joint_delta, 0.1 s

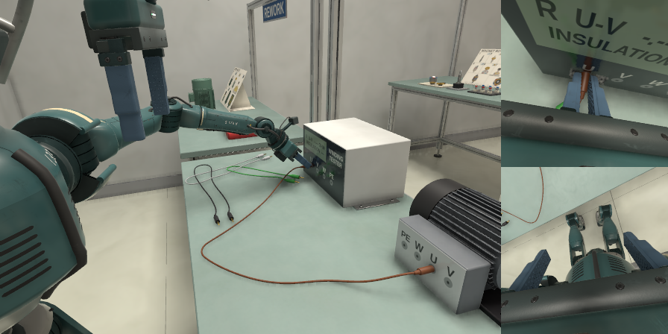R joints 148 13 -96 90 -33 98 -103, 288 5 392, 0 0 -100, 0 -100 0, 110. L joints 96 69 -117 56 -71 29 -7, 597 637 59, 69 15 -71, 21 -98 0, 12. Torso joints 358. Base. Camera 403 -368 469, 0 93 -38, 100 -3 -6

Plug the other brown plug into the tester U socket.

L499500500499501500499515 B500500500
